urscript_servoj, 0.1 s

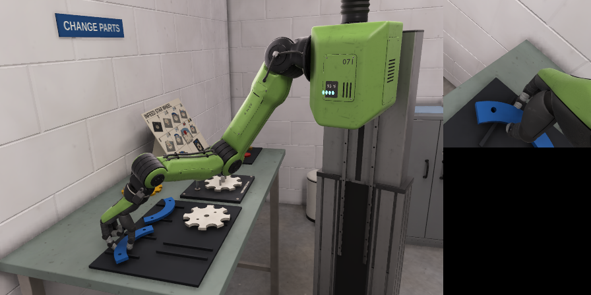R joints 13 27 92 -86 57, 513 -404 26, -2 7 -100, 52 -85 -7, 13, tips 15 26 124, 17 65 125, 6 44 71, -10 40 63. Torso joints 785. Base. Camera 935 309 512, -73 -62 -29, -63 77 -5
servoj([0.2305, 0.4787, 1.5970, -1.4974, 1.0018])
rq_move(221)
set_thumb([0.015, 0.026, 0.124])
set_index([0.017, 0.065, 0.125])
set_middle([0.006, 0.044, 0.071])
set_ring([-0.010, 0.040, 0.063])
set_torso([0.785])
set_base([0.000, 0.000, 0.0000])

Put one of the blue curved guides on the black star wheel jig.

servoj([0.2325, 0.4812, 1.6031, -1.5055, 1.0012])
rq_move(255)
set_thumb([0.019, 0.061, 0.110])
set_index([0.021, 0.031, 0.109])
set_middle([0.006, 0.044, 0.069])
set_ring([-0.010, 0.040, 0.061])
set_base([0.000, 0.000, -0.0004])
